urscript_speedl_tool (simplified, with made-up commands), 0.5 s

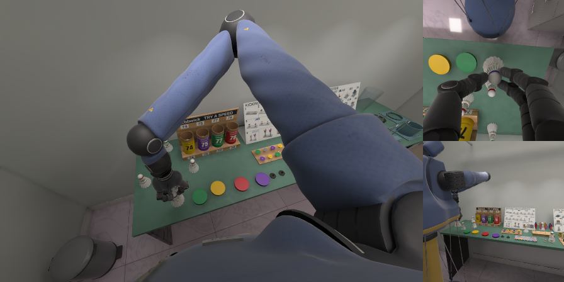R -169 638 248, -1 100 0, -95 0 -30, 19, tips 0 -22 176, 15 21 178, -15 19 178. Base. Camera 813, 0 75 66, 100 0 0

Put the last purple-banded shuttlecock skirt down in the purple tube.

speedl(in_tool([-0.056, -0.041, -0.208, 0.00, 0.00, 0.00]), a=5)
rq_move(247)
set_thumb([0.000, 0.000, 0.000])
set_index([0.000, 0.000, 0.000])
set_middle([0.000, 0.000, 0.000])
set_base([0.000, 0.000, 0.000])
